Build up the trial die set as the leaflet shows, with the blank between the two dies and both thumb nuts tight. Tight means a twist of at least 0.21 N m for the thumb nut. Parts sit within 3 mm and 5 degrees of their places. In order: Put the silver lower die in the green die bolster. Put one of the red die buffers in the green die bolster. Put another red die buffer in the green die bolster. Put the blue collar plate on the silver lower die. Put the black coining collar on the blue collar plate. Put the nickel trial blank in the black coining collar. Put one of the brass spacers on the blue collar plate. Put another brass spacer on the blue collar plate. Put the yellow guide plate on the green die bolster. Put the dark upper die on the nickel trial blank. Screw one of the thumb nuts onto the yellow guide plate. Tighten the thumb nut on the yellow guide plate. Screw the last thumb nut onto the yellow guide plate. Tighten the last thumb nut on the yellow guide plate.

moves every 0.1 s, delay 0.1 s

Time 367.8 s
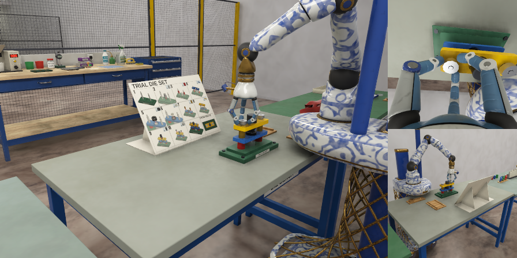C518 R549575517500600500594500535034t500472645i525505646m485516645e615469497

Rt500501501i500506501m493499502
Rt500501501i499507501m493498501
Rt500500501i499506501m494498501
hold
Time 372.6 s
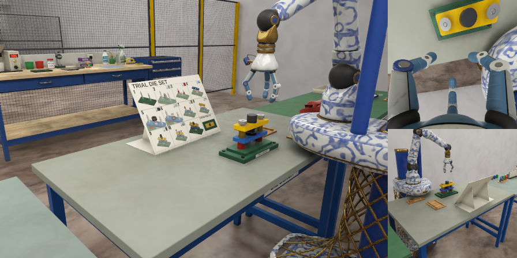C518 R562549504500600501599500511070t500457647i537522647m463522646e631453530

R503497498500486500500e497500515
R502497499500491500500e495500516
R501496498499493500500e496500514
Re498500508
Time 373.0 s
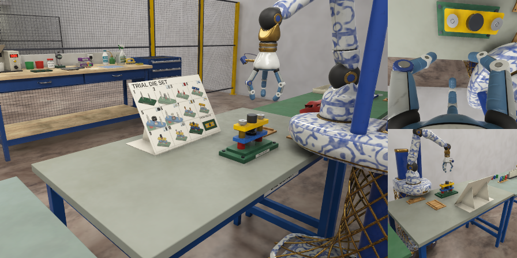C518 R563548503500600501594500533070t500457647i537522647m463522646e630452535

hold
hold
hold
hold
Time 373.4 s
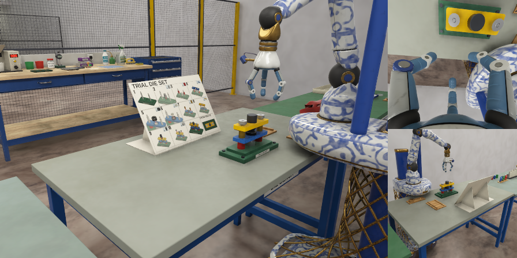C518 R563547503500600500594500535070t500457647i537522647m463522646e630452537

hold
hold
hold
hold
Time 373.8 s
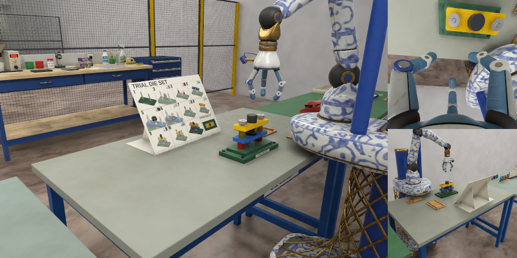C518 R563547503500600500594500535070t500457647i537522647m463522646e630452537

hold
